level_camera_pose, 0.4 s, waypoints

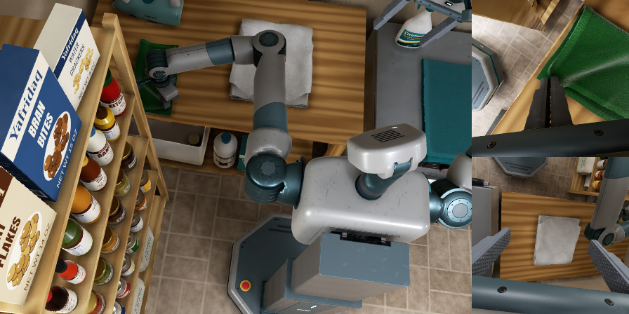R 461 948 714, -31 95 4, -94 -31 12, 128. L -173 1488 782, 0 100 0, -60 0 80, 3. Camera 2403, 5 93 36, 100 -5 0
R615737428469595504406469512128 L457872445500600500440500580003

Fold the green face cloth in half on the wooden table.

L458879445499600500440499580005
